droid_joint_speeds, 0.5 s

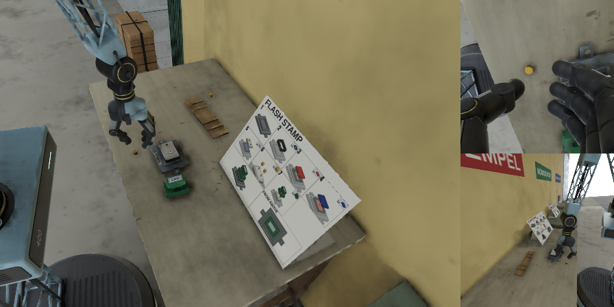R joints -58 33 -9 133 17 15 37, 364 352 880, 2 0 -100, 100 -6 2, 32, tips 0 -29 176, 30 27 178, 0 27 178, -30 27 178. Torso joints 555. Base. Camera 423 -394 1616, 24 62 -75, 96 -28 8

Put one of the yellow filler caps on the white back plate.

[0.02, 0.09, 0.06, 0.00, 0.11, -0.07, 0.08, 0.79, 0.000, 0.000, 0.000, 0.000, 0.000, 0.000, 0.000, 0.000, 0.000, 0.000, 0.000, 0.000, 0.000, 0.000, 0.000, 0.000]
